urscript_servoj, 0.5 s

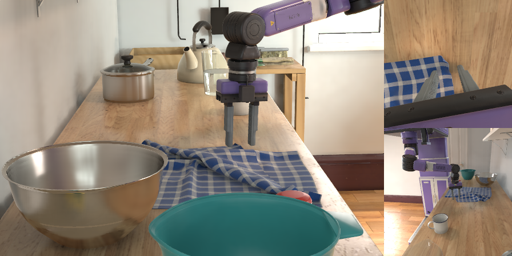R joints -19 77 -103 100 -106 78 109, 501 467 24, -1 3 -100, 23 -97 -3, 44. Torso joints 543. Camera -946 603 424, 97 -2 -25, -2 -100 -2
servoj([-0.3380, 1.3412, -1.7994, 1.7408, -1.8517, 1.3613, 1.9011])
rq_move(153)
set_torso([0.543])

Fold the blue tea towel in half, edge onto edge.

servoj([-0.3529, 1.3238, -1.8118, 1.7094, -1.8657, 1.3448, 1.8920])
